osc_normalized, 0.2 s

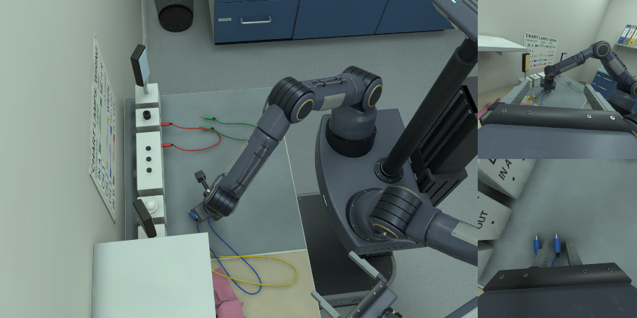R 547 42 15, 20 -32 -93, -85 -52 0, 32. L 285 370 334, 58 -81 -7, -80 -58 12, 110. Base. Camera 570 619 1348, -10 -48 -87, -99 13 4

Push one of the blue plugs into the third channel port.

[0.000, 0.000, 0.000, 0.000, 0.000, 0.000, 1.00, 0.000, 0.000, 0.000, 0.000, 0.000, 0.000, -1.00, 0.000, 0.000, 0.000]
